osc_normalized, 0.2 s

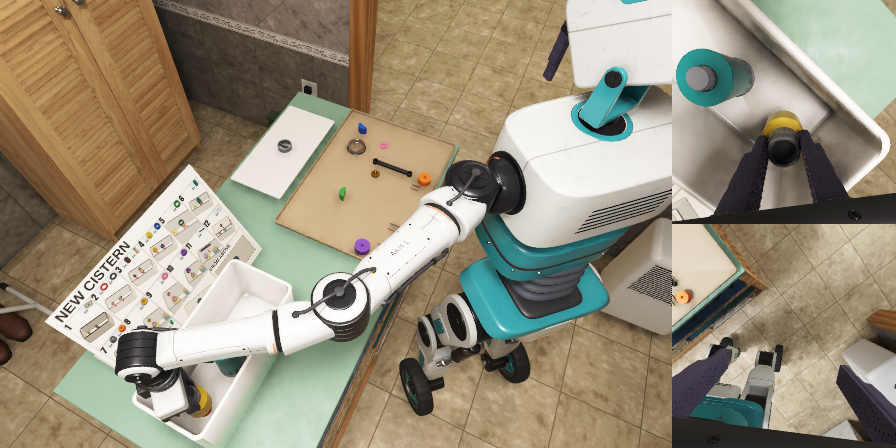R 335 -191 1179, 0 0 -100, 0 -100 0, 128. L -66 818 946, 0 0 -100, -99 -12 0, 37. Base. Camera -344 604 1849, 53 -16 -83, -30 -96 0

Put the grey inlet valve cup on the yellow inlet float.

[0.000, 0.000, 0.000, 0.000, 0.000, 0.000, -1.00, 0.000, 0.000, 0.000, 0.000, 0.000, 0.000, 0.26, 0.000, 0.000, 0.000]
